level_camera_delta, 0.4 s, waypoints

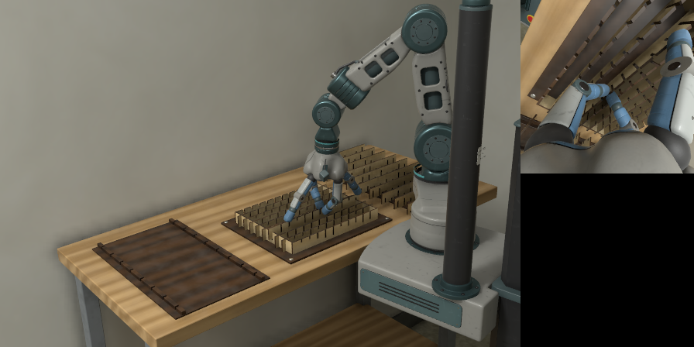R 129 731 1581, -5 100 6, -61 -8 79, 0, tips 0 -7 156, 116 0 145, 0 8 157, -118 0 143. Base. Camera 776, -2 37 93, 100 4 0

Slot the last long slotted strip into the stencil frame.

R500510500500500500500t500527480i494500504m500460463r507500505 B500500500
